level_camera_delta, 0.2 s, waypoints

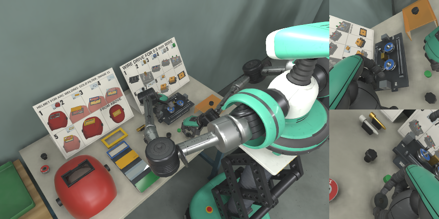R 122 1011 761, -1 100 -1, -80 0 60, 15, tips 15 25 124, 15 66 126, 7 44 69, -10 40 62, -21 39 56. L -15 877 797, 0 100 0, -44 0 -90, 40, tips 15 -9 124, 15 -85 125, 6 -44 74, -10 -40 66, -21 -39 60. Base. Camera 1032, 0 73 68, 100 0 0

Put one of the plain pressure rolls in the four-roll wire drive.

R499483503500499500485t501515497i502485496m500500497r500500497l500501499 L495507486500489500501t500501500i500500500m500501499r500500500l500500500 B500500500
